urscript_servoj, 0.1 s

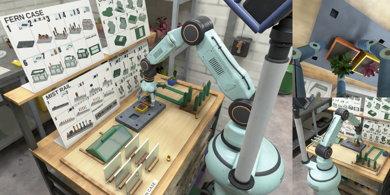R joints 10 37 97 2 42 -96, 523 -86 64, 1 1 -100, 9 100 1, 72, tips 0 -44 147, 39 22 147, -38 22 147. Torso joints 321. Base. Camera -25 793 810, 44 -69 -57, -84 -54 0
servoj([0.1660, 0.6496, 1.6915, 0.0274, 0.7279, -1.6668])
rq_move(125)
set_thumb([0.000, -0.044, 0.147])
set_index([0.039, 0.022, 0.147])
set_middle([-0.038, 0.022, 0.147])
set_torso([0.321])
set_base([0.000, 0.000, 0.0000])

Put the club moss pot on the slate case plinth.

servoj([0.1670, 0.6222, 1.6915, 0.0267, 0.7549, -1.6667])
set_thumb([0.000, -0.043, 0.147])
set_index([0.038, 0.022, 0.147])
set_middle([-0.039, 0.022, 0.147])
